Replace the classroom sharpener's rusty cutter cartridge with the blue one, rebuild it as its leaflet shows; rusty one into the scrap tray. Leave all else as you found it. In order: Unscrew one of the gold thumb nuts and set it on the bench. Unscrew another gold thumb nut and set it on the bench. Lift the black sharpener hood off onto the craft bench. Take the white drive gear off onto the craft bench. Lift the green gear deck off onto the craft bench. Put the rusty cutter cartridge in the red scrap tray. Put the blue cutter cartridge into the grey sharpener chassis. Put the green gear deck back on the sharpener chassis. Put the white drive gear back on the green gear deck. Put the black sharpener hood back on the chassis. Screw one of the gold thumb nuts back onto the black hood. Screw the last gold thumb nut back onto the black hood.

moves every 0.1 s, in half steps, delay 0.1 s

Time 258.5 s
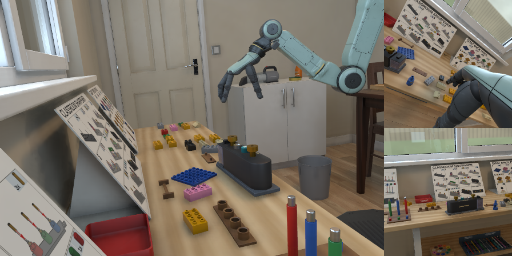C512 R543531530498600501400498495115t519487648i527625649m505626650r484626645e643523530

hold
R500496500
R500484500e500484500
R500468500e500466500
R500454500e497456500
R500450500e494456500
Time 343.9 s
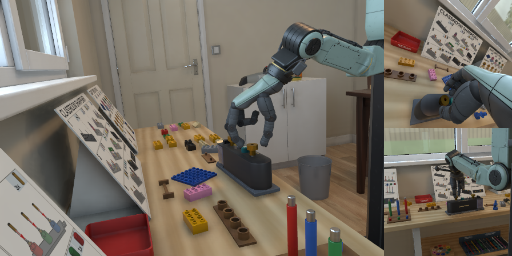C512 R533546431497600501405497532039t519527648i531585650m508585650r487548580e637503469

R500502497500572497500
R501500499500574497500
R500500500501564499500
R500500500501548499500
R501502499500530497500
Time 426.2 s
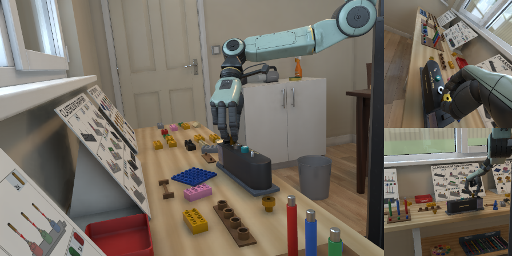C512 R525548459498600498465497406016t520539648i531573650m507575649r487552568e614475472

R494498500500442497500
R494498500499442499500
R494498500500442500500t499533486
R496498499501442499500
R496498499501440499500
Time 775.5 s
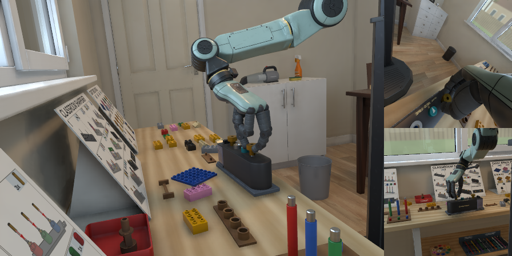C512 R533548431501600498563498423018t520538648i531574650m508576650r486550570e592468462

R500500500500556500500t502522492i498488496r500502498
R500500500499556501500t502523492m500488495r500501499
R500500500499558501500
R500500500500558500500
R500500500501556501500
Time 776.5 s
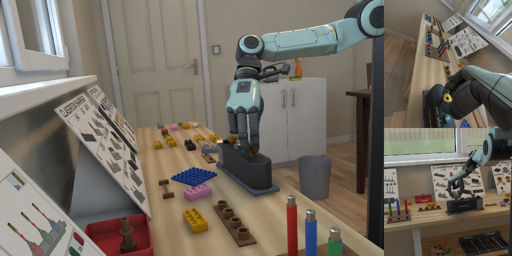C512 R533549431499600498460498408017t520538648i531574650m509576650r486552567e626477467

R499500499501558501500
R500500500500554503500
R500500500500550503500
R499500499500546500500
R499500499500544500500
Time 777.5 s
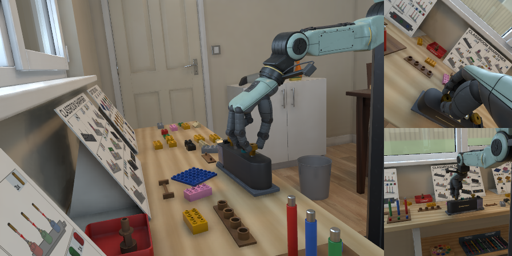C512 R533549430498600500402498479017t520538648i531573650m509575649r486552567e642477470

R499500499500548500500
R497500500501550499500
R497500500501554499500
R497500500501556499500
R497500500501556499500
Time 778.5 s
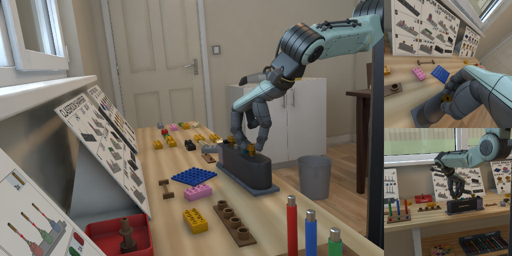C512 R532549430498600502430497571017t519538648i531573649m508575649r486552567e626477462

R497502500500558497500
R497502500500558497500
R499500501501558496500
R499500501501558496500
R497502500500558497500
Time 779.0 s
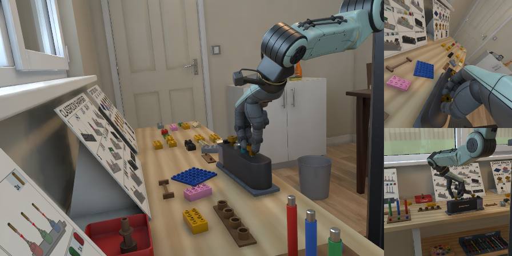C512 R532549431499600502477497597017t519538648i531573649m508575649r486552567e612473451

R499500501500558497500
R499500501500558497500
R499500501500552497500
R499500501499542496500t506524492m500489496
R499500501497528497500
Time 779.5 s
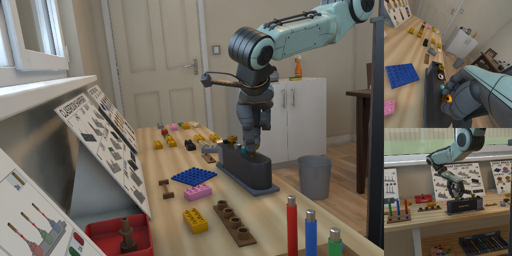C512 R532549431500600503530497595017t518538648i531573649m508575649r486552567e597467444

R499500501499512499500
hold
hold
Rt503513496i499494498m500494498
Rt500501500i500499500m500499500
Rt500499500i500501500m500501500
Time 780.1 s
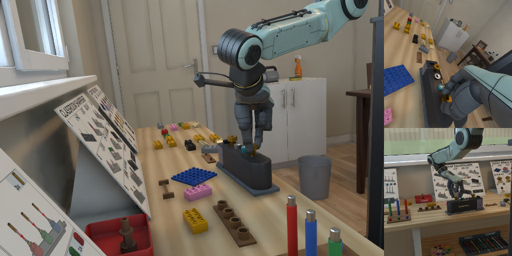C512 R532549431501600502541497591019t518537648i531574650m508576650r486552567e594466443

hold
Rt501500500i500501500m500501500
Rt501499500i500501500
Rt501496500i500504500m500504500
Rt501491500i500509500m500508499r500498505
Rt500493500m500509499r501497508
Rt500496500m500503500r500498509
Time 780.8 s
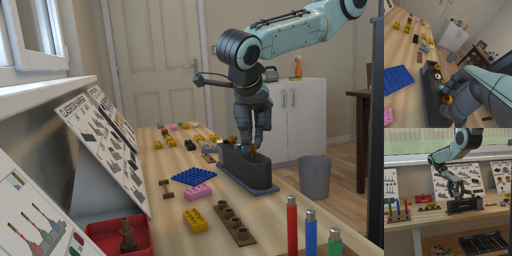C512 R532549431501600502541498591034t519530649i531581650m508584649r486550570e593466443

Rr500499506
Ri499501500r500500504
hold
Rr500500502
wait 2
R503496500
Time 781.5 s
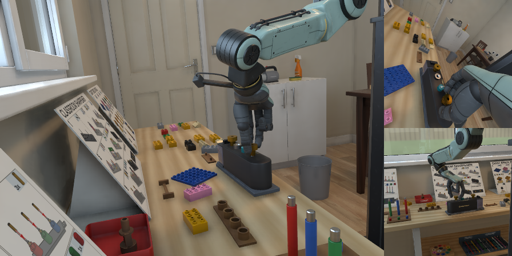C512 R532549431502600502541498591038t519527648i530585650m508585650r487549580e593466443

R504492501500498500500
R503494503500482500500
R501498501500462500500
R501500499500440500500
R501502499500422500500
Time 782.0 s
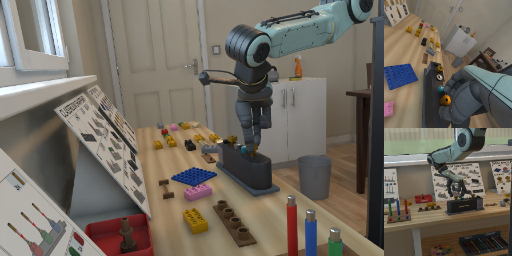C512 R532547431501600502522498598038t519527648i530585650m508585650r487549580e598468445

R500502500500416500500
R500500500500414503500
R501500501500414503500
R501500501499414501500
R500500500499416501500
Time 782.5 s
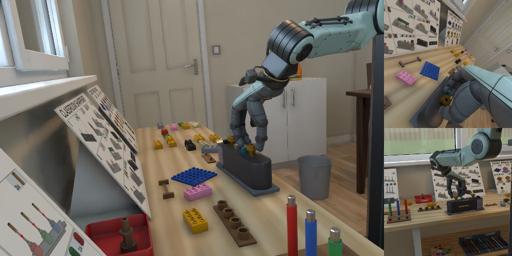C512 R532548431500600503445498583038t519527648i530585650m508585650r487549580e618475456

R500500500500420503500
R501502499500428503500
R500500500499436501500
R500500500499442501500
R500500500497446503500
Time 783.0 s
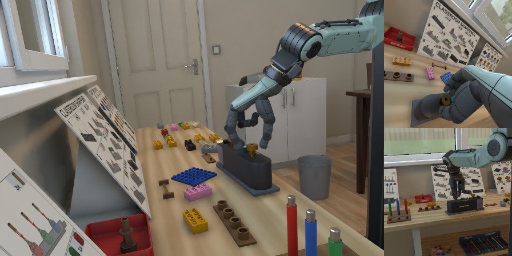C512 R532547431499600503404498528038t519527648i530585650m508585650r487549580e635477468

R500500500497450500500
R500500500497454500500
R500500500499454501500
R500502500499456501500
R500500500499458501500
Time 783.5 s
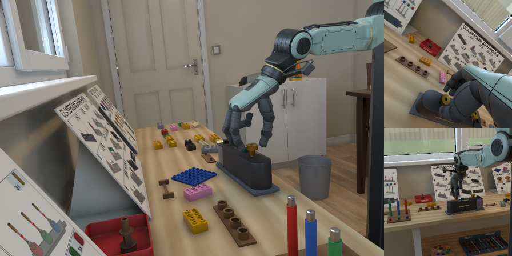C512 R532548430498600501402498482038t519527648i530585650m508585650r487549580e641477470

R500500500500456500500
R499500501499456499500
R499500501499456499500
R500500500500454500500
R500500500500452500500
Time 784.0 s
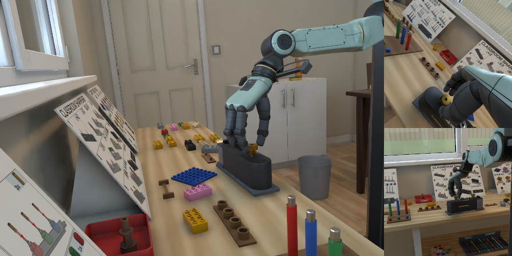C512 R533548430498600500418498443038t519527648i530585650m508585650r487549580e639477469

R499500501500450500500
R500500500500444500500
R500500500499440499500
R499500501499434499500
R499500501501426499500
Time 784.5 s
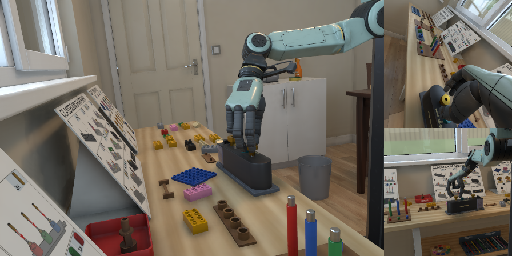C512 R533548430498600498458497409038t519527648i530585650m508585650r487549580e629477467

R500500500501420499500
R500500500501416499500
R499500501501414499500
R500500500501414496500
R500500500503414497500
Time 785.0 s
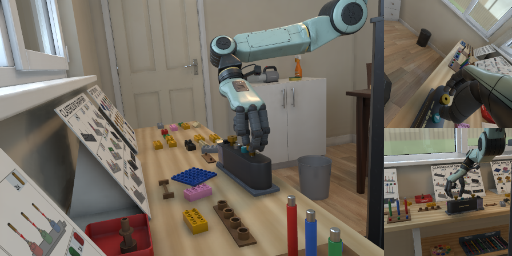C512 R533548431499600497534497406038t519527648i530585650m508585650r487549580e605473466

R500500500501414499500
R500498500501426499500
R500498500503444497500
R501502501503466497500
R500506503503486500500
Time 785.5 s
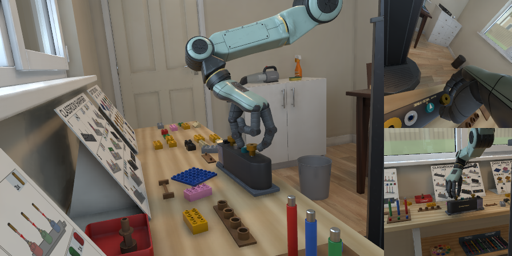C512 R533548431502600497585497447038t519527648i530585650m508585650r487549580e586465459

R500506503
hold
hold
Rt500502500i500498500m500498500
Rt500505500i500496500m500495500
Ri500496500
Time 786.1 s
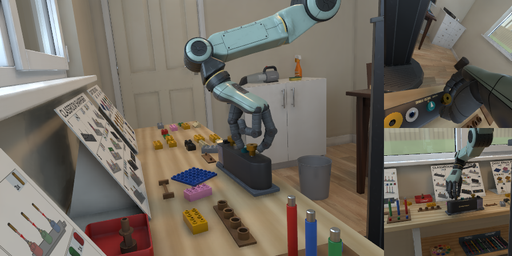C512 R533549431501600498586498449036t519529648i530583650m508584650r487549580e584464458

Rt500504500i500495500m500495500
Rt500503500i500495500m500495500
Rt500503500i500495500m500495500
Rt500504500i500495500m501500500
Rt500504500i501500500m500501500
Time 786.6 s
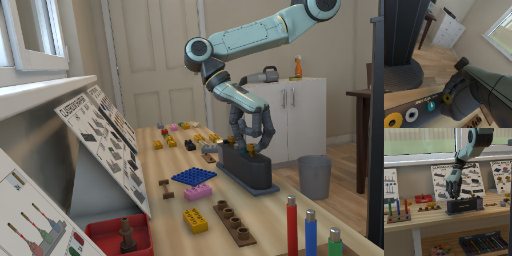C512 R533549431501600498586498449023t519535649i530576650m508577650r487549580e584464458

Rt500504500i500501500
Rt501505499i499496499m500495499r500500499
Rt501513496i498490497m500490497r500500497
Rt502519493i498487496m499488495r500500496
Rt502516495i499489497m499490496r500500496
Rt501515496i499491498m500492497r500500497
Ri499491497r500500497
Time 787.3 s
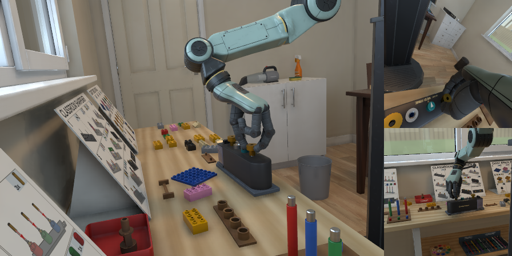C512 R533549431501600498586498449018t520538648i531575650m507576649r487549576e584464458

Rr500500497
Rt501515495r500501497
R499500501500502500500r500501497
R499500501500512500500r500501497
R500500500500526500500t502516495r500501497
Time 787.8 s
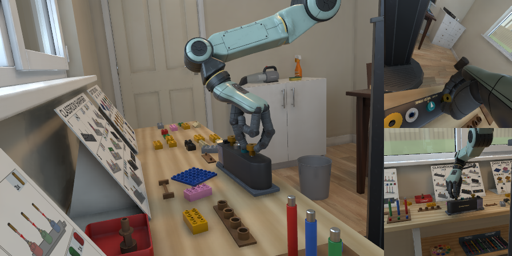C512 R533549431501600498586498449018t519538648i531575650m508576650r487550571e584464458

R500500500500542500500t503518494i498489497m499490496r500501498
R500500500500552500500t503516495i498491497m499491496r500502498
R501500501500556500500t502514496m500492497
R501500501499558501500t503517495i498490497m500491497
R500500500499558501500t503519493i498489496m500490496
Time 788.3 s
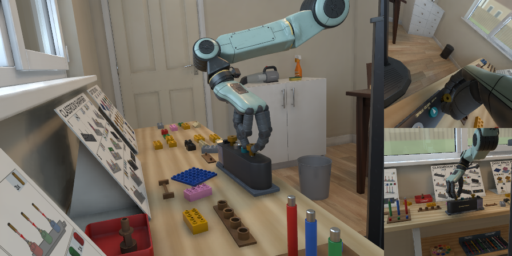C512 R533549431501600498559498419018t519538648i531574650m508576649r486552567e593469463

R500500500499558501500t503522492i498487496m499489495
R500500500500556500500
R501500499500556500500m500489496
R501500499500556503500
R501500499500556503500t503519494i497489497m500491497
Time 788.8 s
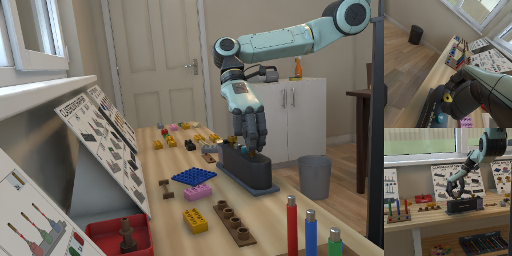C512 R533549431500600498508498400017t519538648i532574650m508575649r486552567e610474466

R501500499500556500500t504522493i497488496m499490496
R501500499500558500500
R499500499501558501500
R500500500501556501500
R500500500500556503500
